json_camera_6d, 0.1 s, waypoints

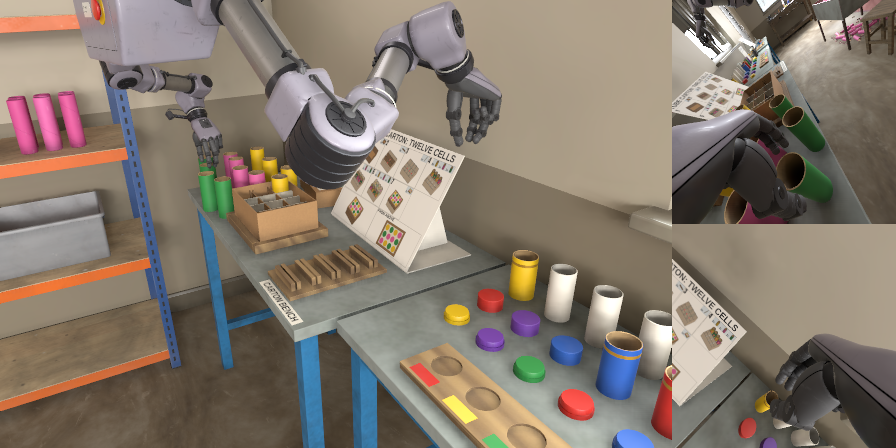R 245 -164 954, 4 91 41, 80 -27 53, 21, tips 15 29 124, 22 65 125, 5 65 125, -11 40 66, -27 37 60. L -427 -208 1666, 4 91 40, -60 -30 74, 65, tips 15 -7 124, 24 -87 125, 5 -87 126, -11 -40 66, -27 -38 59. Base. Camera 1374, -4 -92 -40
{"right": {"position": [0.245, -0.164, 0.954], "rotation": [-0.598, -0.307, 0.740, 0.800, -0.273, 0.534], "gripper": 0.021, "thumb": [0.015, 0.029, 0.124], "index": [0.022, 0.065, 0.125], "middle": [0.005, 0.065, 0.125], "ring": [-0.011, 0.040, 0.066], "little": [-0.027, 0.037, 0.060]}, "left": {"position": [-0.427, -0.208, 1.666], "rotation": [-0.797, 0.271, -0.540, -0.602, -0.300, 0.740], "gripper": 0.065, "thumb": [0.015, -0.007, 0.124], "index": [0.024, -0.087, 0.125], "middle": [0.005, -0.087, 0.126], "ring": [-0.011, -0.040, 0.066], "little": [-0.027, -0.038, 0.059]}, "base": [0.000, 0.000, 0.000]}

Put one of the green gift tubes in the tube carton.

{"right": {"position": [0.245, -0.164, 0.954], "rotation": [-0.603, -0.314, 0.734, 0.797, -0.270, 0.540], "gripper": 0.021, "thumb": [0.015, 0.029, 0.124], "index": [0.022, 0.065, 0.125], "middle": [0.005, 0.065, 0.125], "ring": [-0.011, 0.040, 0.066], "little": [-0.027, 0.038, 0.059]}, "left": {"position": [-0.426, -0.193, 1.673], "rotation": [-0.790, 0.274, -0.549, -0.612, -0.301, 0.731], "gripper": 0.030, "thumb": [0.015, -0.022, 0.124], "index": [0.023, -0.071, 0.125], "middle": [0.005, -0.071, 0.126], "ring": [-0.012, -0.040, 0.065], "little": [-0.027, -0.038, 0.059]}, "base": [0.000, 0.001, 0.000]}
